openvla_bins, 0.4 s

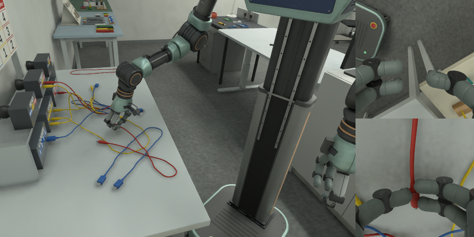R -241 31 978, -32 78 54, -51 34 -79, 4, tips 0 -12 131, 12 8 130, -12 10 131. L 315 164 537, -11 87 48, -34 42 -84, 24, tips 0 21 129, 12 -20 131, -12 -20 130. Base. Camera 580, 5 -85 -53

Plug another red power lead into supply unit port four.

127 139 137 128 130 129 1 128 128 128 128 128 128 128 128 128 128 128 128 128 128 128 48 128 128 128 128 128 128 128 128 128 128 128 128
